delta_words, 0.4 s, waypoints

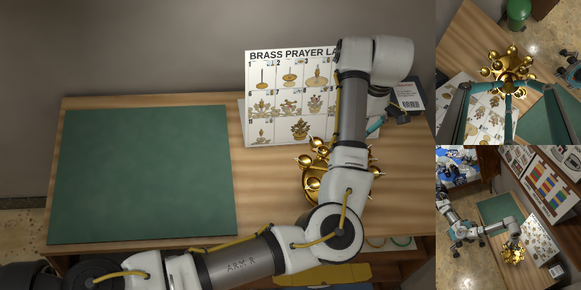R 350 927 631, 0 100 0, -97 0 -23, 25, tips 0 -19 198, 16 9 199, -16 10 199. Base. Camera 1183, 2 83 55, 100 -3 0

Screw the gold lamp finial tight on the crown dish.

R down 1 cw 60 close 15t500511496i485492494m513492495 B500501500
